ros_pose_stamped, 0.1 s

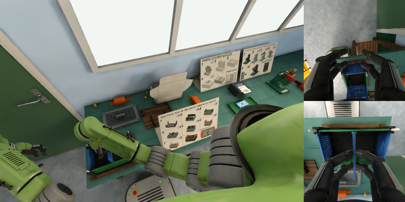R 372 143 979, -1 1 -100, 0 100 1, 0, tips 19 -7 146, 18 8 146, -18 8 146, -18 -8 146. L 406 454 1032, 0 0 -100, 98 -19 0, 34, tips 19 25 147, 18 -25 147, -18 -25 147, -18 25 147. Base. Head -20 53. Camera 102 -23 1679, 56 -21 -80, -34 -94 0
right_pose: {position: {x: 0.3717, y: 0.1434, z: 0.9794}, orientation: {x: 0.001, y: -1.000, z: -0.003, w: 0.003}}
right_gripper: {position: 0.0000}
right_thumb: {thumb_x: 0.0187, thumb_y: -0.0071, thumb_z: 0.1459}
right_index: {index_x: 0.0184, index_y: 0.0081, index_z: 0.1461}
right_middle: {middle_x: -0.0184, middle_y: 0.0077, middle_z: 0.1456}
right_ring: {ring_x: -0.0184, ring_y: -0.0077, ring_z: 0.1455}
left_pose: {position: {x: 0.4056, y: 0.4541, z: 1.0318}, orientation: {x: -0.770, y: -0.638, z: 0.001, w: 0.001}}
left_gripper: {position: 0.0340}
left_thumb: {thumb_x: 0.0185, thumb_y: 0.0252, thumb_z: 0.1467}
left_index: {index_x: 0.0184, index_y: -0.0248, index_z: 0.1469}
left_middle: {middle_x: -0.0184, middle_y: -0.0249, middle_z: 0.1469}
left_ring: {ring_x: -0.0184, ring_y: 0.0250, ring_z: 0.1465}
base: {forward: 0.0000, left: 0.0000, turn_left: 0.000}
head: {pan: -0.350, tilt: 0.931}

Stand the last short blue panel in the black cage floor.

right_pose: {position: {x: 0.3712, y: 0.1430, z: 0.9617}, orientation: {x: 0.001, y: -1.000, z: -0.006, w: 0.002}}
right_thumb: {thumb_x: 0.0186, thumb_y: 0.0155, thumb_z: 0.1327}
right_index: {index_x: 0.0184, index_y: -0.0248, index_z: 0.1251}
right_middle: {middle_x: -0.0184, middle_y: -0.0237, middle_z: 0.1252}
right_ring: {ring_x: -0.0184, ring_y: 0.0238, ring_z: 0.1249}
left_pose: {position: {x: 0.4055, y: 0.4543, z: 1.0317}, orientation: {x: -0.770, y: -0.638, z: 0.001, w: 0.001}}
left_gripper: {position: 0.0344}
left_thumb: {thumb_x: 0.0185, thumb_y: 0.0258, thumb_z: 0.1467}
left_index: {index_x: 0.0184, index_y: -0.0252, index_z: 0.1465}
left_middle: {middle_x: -0.0184, middle_y: -0.0255, middle_z: 0.1461}
left_ring: {ring_x: -0.0184, ring_y: 0.0258, ring_z: 0.1467}
base: {forward: 0.0000, left: 0.0001, turn_left: 0.000}
